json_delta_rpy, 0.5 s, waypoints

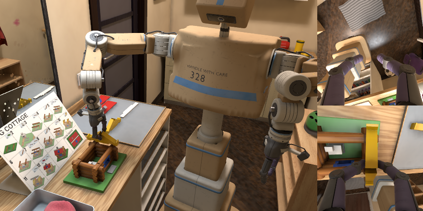R 335 -413 146, -20 -4 -98, -96 -20 21, 15, tips 0 -14 145, 0 17 146. L 372 289 267, 0 0 -100, 97 -25 0, 29, tips 0 23 146, 0 -22 147. Base. Camera 1085 265 841, -78 -40 -48, -47 88 3

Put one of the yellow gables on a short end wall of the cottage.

{"right": {"position": {"x": 1.5, "y": 0.8, "z": -13.5}, "rotation": {"roll": -0.1, "pitch": 0.0, "yaw": 0.0}, "grip": 0.00, "thumb": {"thumb_x": 0.0, "thumb_y": 31.1, "thumb_z": -18.1}, "index": {"index_x": 0.0, "index_y": -46.2, "index_z": -32.1}}, "left": {"position": {"x": -0.4, "y": -0.5, "z": 0.3}, "grip": 0.22, "thumb": {"thumb_x": 0.0, "thumb_y": -0.3, "thumb_z": 0.0}, "index": {"index_x": 0.0, "index_y": -0.1, "index_z": -0.1}}}
